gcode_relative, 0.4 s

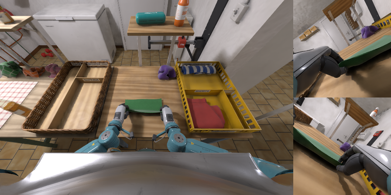R 375 -94 24, 50 12 -86, 87 -7 49, 6, tips 16 38 123, 21 58 125, 4 58 125. L 387 120 24, 50 -17 -85, -86 -10 -49, 2, tips 17 -40 123, 21 -57 125, 4 -57 124. Base. Head 0 57. Camera 127 0 582, 54 0 -84, 0 -100 0

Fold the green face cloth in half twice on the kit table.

T1 G91 G1 X-3.1 Y-1.2 Z0.8 A0.0 B0.0 C0.0 S22.2
T1 M100 (thumb) 0.1 -5.9 0.1
T1 M100 (index) -0.1 5.2 0.0
T1 M100 (middle) -0.1 5.0 -0.6
T2 G91 G1 X-4.5 Y2.5 Z1.5 A0.6 B0.0 C0.0 S23.1
T2 M100 (thumb) -1.0 20.7 3.7
T2 M100 (index) 0.1 -17.4 2.9
T2 M100 (middle) -0.1 -10.9 1.6
